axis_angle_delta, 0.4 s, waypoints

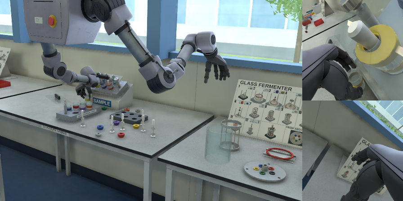R 551 -419 1104, 0 0 -100, 100 -9 0, 96, tips 15 -12 123, 26 105 124, 5 106 125, -16 106 122, -40 102 103. L 533 462 854, 29 -3 -96, -9 -100 0, 45, tips 15 -17 124, 23 -77 125, 5 -77 125, -11 -40 66, -27 -38 59. Base. Camera -872 -1119 1425, 77 58 -27, 61 -79 3

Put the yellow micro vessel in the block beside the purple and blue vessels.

right thumb: 0.0 0.0 0.0; index: 0.0 0.0 0.0; middle: 0.0 0.0 0.0; ring: 0.0 0.0 0.0; little: 0.0 0.0 0.0
left position: 0.0 0.0 0.0; gripper: 2.4; thumb: 0.0 -1.1 0.0; index: -0.1 1.2 0.0; middle: 0.0 1.2 0.0; ring: 0.0 -0.1 -0.1; little: 0.0 0.0 -0.1
base: 0.0 0.0 0.0
